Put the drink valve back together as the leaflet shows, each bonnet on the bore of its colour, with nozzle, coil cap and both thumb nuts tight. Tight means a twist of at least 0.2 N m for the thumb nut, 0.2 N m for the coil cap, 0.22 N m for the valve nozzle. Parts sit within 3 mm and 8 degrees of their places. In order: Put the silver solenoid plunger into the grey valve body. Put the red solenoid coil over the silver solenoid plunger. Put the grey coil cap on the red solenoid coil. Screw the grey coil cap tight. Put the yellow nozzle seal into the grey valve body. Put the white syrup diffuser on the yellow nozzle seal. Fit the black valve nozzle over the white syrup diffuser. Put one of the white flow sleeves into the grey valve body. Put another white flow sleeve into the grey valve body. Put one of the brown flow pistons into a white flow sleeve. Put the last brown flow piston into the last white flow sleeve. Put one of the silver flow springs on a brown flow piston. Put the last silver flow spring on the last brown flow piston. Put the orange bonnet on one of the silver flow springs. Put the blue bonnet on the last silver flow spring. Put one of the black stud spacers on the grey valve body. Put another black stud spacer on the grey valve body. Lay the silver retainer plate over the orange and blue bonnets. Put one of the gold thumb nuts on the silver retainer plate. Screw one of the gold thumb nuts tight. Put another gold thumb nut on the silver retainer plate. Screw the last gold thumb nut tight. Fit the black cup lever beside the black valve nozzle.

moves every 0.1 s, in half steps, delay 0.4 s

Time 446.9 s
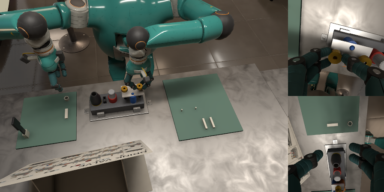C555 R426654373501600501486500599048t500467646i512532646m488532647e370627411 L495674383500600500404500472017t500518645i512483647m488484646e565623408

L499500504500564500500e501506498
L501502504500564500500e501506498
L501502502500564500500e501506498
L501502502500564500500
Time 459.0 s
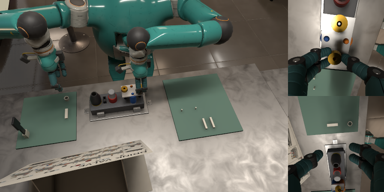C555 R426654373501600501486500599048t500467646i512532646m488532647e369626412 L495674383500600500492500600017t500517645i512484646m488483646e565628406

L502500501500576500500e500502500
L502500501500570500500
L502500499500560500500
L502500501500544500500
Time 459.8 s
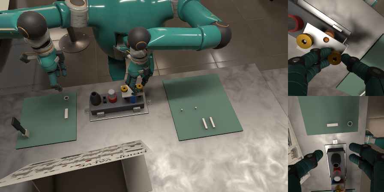C555 R426654373501600501486500599048t500467646i512532646m488532647e369626412 L496674383500600500584500555017t500517645i512484646m488483646e565632406

hold
Lt500494498i500505498m500505498
Lt500498500i500502500m500502500
Lt500501500i500499500m500499500
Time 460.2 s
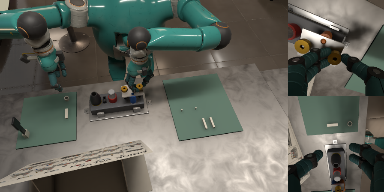C555 R426654373501600501486500599048t500467646i512532646m488532647e369626412 L496674383500600500588500547017t500517645i512484646m488483647e565632406

Lt500502500i500498500m500498500
Lt500503500i500497500m500497500
Lt500503500i500497500m500497500
hold
Lt500502500
Li500499500
L501498498t500501500i500499500
L501498498500498500500t500501500
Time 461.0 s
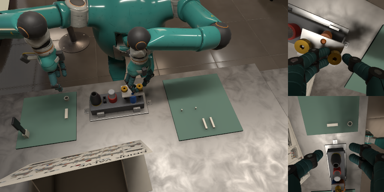C555 R426654373501600500486500599048t500467646i512532646m488532647e369626412 L496674383500600500588500547026t500522645i512479647m488478647e565632406

L501498498499486502500
L500500500500468500500
L498500499500440500500
L498500501500414500500
L499500502500402500500
L500500500500400500500e501482504
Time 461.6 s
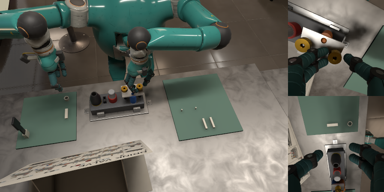C555 R426654373501600501486500599048t500467646i512532646m488532647e369626412 L496674383500600500584500554028t500523645i512478647m488478647e565632406

L498500499500400500500e501480504
L498500499500400500500e500484506
L500500500500400500500e501486504
L498498499500400500500e501486504
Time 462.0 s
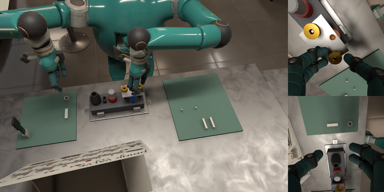C555 R426654373501600501486500599048t500467646i512532646m488532647e369626412 L496674383500600500544500590028t500523645i512478647m488478647e565630406

L498498499500402500500e500482506
L498500499500402500500
L500502500500400500500
L498498499498400499500
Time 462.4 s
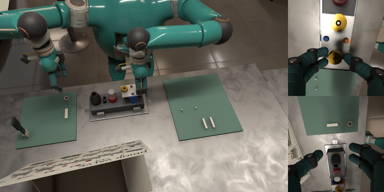C555 R426654373501600501486499599048t500467646i512532646m488532647e370627411 L496674383500600500471500596028t500523645i512478647m488478647e565627407

L501502498500400500500
L501500498500400500500
L501498498500400500500e500480506
L500500500500400500500e498476508
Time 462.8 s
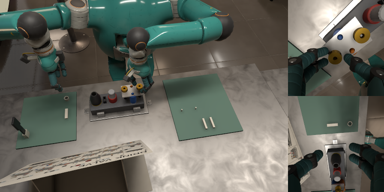C555 R426654373501600500486500599048t500467646i512532646m488532647e370627411 L495674383500600500410500543028t500523645i512478647m488478647e565623408

L500500500500400500500e498478508
L500504500500400500500e498484506
L501498498500400500500e498478508
Re501504498 L502500499500400500500
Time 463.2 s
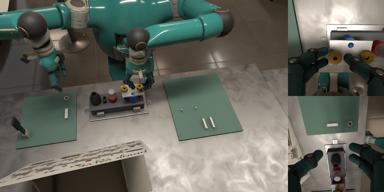C555 R426654373501600501486500599048t500467646i512532646m488532647e370627411 L495674382500600500402500479028t500523645i512478647m488478647e565620409

L502500499500400500500
L500500500500400500500
L500496500500402500500e495474511
L502500501500400500500e494474513
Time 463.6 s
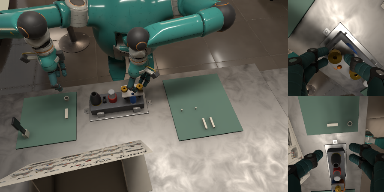C555 R426654373501600500486500599048t500467646i512532646m488532647e369626412 L496674382500600500451500413028t500523645i512478647m488478647e564614411

L502500501500400500500e494476513
L502500501500400500500e495478511
L500498500500400500500e493476510
L502500501500400500500e492476512
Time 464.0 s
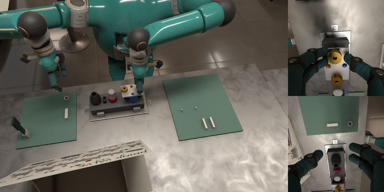C555 R426654373501600500486500599048t500467646i512532646m488532647e370627411 L496674382500600500523500403028t500523645i512478647m488478647e563610413

L500502500500402500500
L499500502500406500500
L499500502500428500500
L500500500500454500500
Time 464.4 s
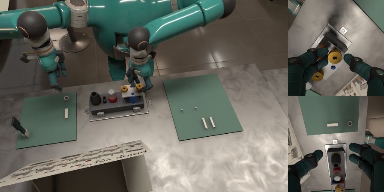C555 R426654373501600500486500599048t500467646i512532646m488532647e370627411 L496674382500600500583500445028t500523645i512478647m488478647e562605416

L500500500500478500500
hold
hold
Lt500496500i500504500m500505500
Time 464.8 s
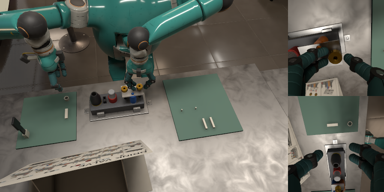C555 R426654373501600500486500599048t500467646i512532646m488532647e370627411 L496674382500600500600500498028t500523645i512478647m488478647e561602418

Lt500495500i500505500
Lt500495500i500505500m500505500
Lt500495500i500505500m500506500
Lt500501500i500501500m500506500
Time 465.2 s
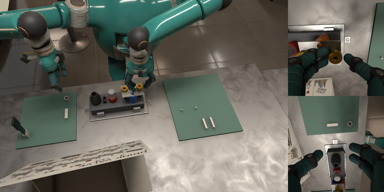C555 R426654373501600500486500599048t500467646i512532646m488532647e370627411 L496674382500600500600500508026t500522645i512479647m488479647e560601418

Lt500497499i500502499m500503499
Lt500493497i500505498m500504498
hold
Lt500492498m500505498
L500500500500508500500t500493498
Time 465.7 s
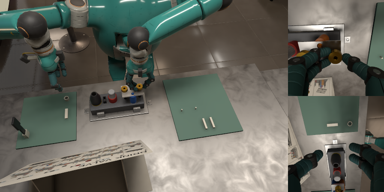C555 R426654373501600501486500599048t500467646i512532646m488532647e370627411 L496674382500600500600500508019t500519646i512483647m488484647e560601418

L500500500500518500500
L500500500500536500500i500505498
L500500500500552500500
L500500500500566500500i500506498
L500500500500574500500m500506498
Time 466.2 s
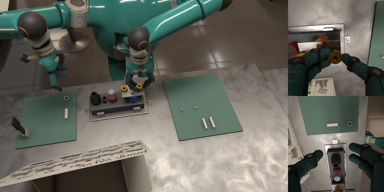C555 R426654373501600500486500599048t500467646i512532646m488532647e370627411 L496674382500600500600500501018t500518646i512483647m488484647e560601418

L500500500500576500500t500492498
L500500500500578500500t500492497e504514493
L500500500500578500500e504512493
L500500500500578500500
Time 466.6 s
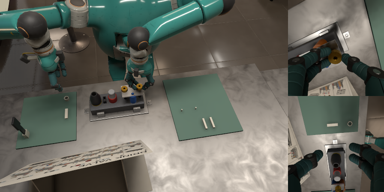C555 R426654373501600501486500599048t500467646i512532646m488532647e370627411 L496674382500600500590500456018t500518646i512483646m488484647e562605416

L499500502500578500500
L499500502500578500500t500492497
L501500502500578500500t500491496i500507498m500507497
L501500502500578500500
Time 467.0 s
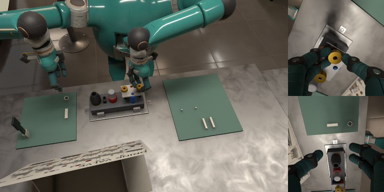C555 R426654373501600500486500599048t500467646i512532646m488532647e369626411 L496674382500600500551500414017t500518646i512483646m488484647e563608414

L502500501501578498500t500491497
L500500500501578498500i500505498m500506498
L500500500500578500500e501510496
L502500501500578500500
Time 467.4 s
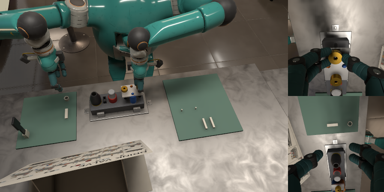C555 R426654373501600501486500599048t500467646i512532646m488532647e369626411 L496674382499600500502500400017t500518645i512484646m488484646e564612413

L501500502500578500500
L501500502500578500500
L502500501500578500500
L502500501500578500500
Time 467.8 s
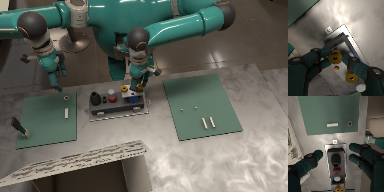C555 R426654373501600501486500599048t500467646i512532646m488532647e370627411 L496674382500600500440500420017t500518646i512484646m488484646e565616411

L502500501500578500500
L502502501500578500500e501510496
L502502501500578500500e501506498
L502500501500578500500
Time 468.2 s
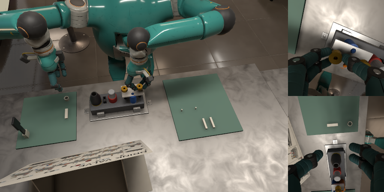C555 R426654373501600500486500599048t500467646i512532646m488532647e370626411 L496674382500600500409500459017t500519646i512484646m488485646e565619410

L502500501500578500500
L502500501500578500500
L502500501500578500500
L502502501500578500500
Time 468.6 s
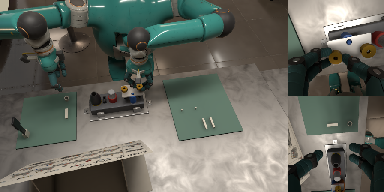C555 R426654373501600501486500599048t500467646i512532646m488532647e370627411 L496674383500600500403500524017t500519646i512484646m488485646e566622409

L502502501498578499500
L502500501498578499500
L502500501500578500500e499506498
L502502499501578498500
